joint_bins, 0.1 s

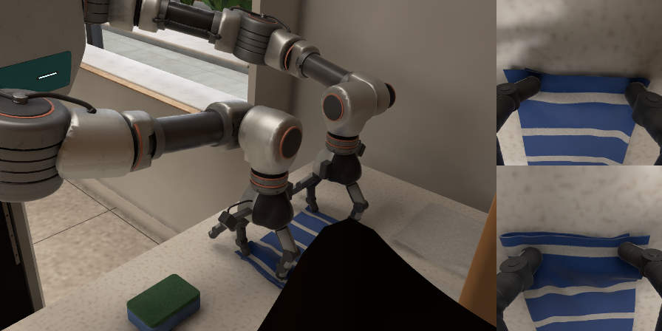R joints 80 -1 -96 74 81 -81 -89, 609 66 18, 1 0 -100, -97 26 -1, 63, tips 0 -41 145, 23 102 129, 0 40 145, -23 98 133. L joints 74 35 -81 62 -101 83 12, 662 267 18, 1 -1 -100, 97 -26 1, 70, tips 0 48 144, 23 -103 129, 0 -40 146, -23 -101 130. Torso joints 758. Base. Camera 866 -517 535, -40 79 -47, 88 48 5

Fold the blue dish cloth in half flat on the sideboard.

128 128 128 127 128 128 127 173 128 127 128 128 128 128 128 130 128 128 128 128 128 127 128 126 128 128 127 191 128 128 128 128 128 128 128 127 128 128 128 128 128 128 128 128
